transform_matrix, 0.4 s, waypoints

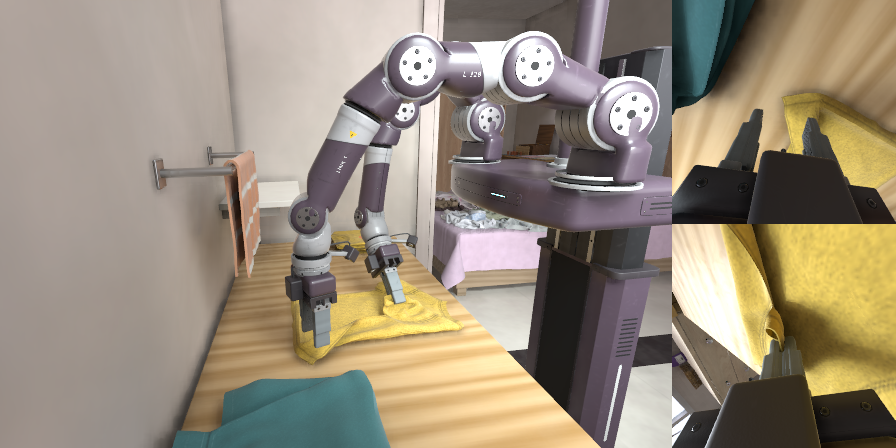R 318 -31 815, -15 65 -75, 15 -73 -67, 4. L 526 125 849, 0 0 -100, 31 -95 0, 48. Base. Camera 567 709 1212, -14 -95 -26, -99 15 -3
right matrix: 0.977 0.152 -0.147 0.318 0.211 -0.730 0.650 -0.031 -0.009 -0.667 -0.745 0.815; gripper: 0.004
left matrix: 0.951 0.308 -0.005 0.526 0.308 -0.951 0.002 0.125 -0.004 -0.004 -1.000 0.849; gripper: 0.048
base: 0.000 0.000 0.000

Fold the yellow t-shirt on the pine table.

right matrix: 0.977 0.152 -0.147 0.318 0.212 -0.729 0.651 -0.031 -0.008 -0.668 -0.744 0.815; gripper: 0.001
left matrix: 0.863 0.504 -0.009 0.523 0.504 -0.863 0.002 0.120 -0.007 -0.006 -1.000 0.834
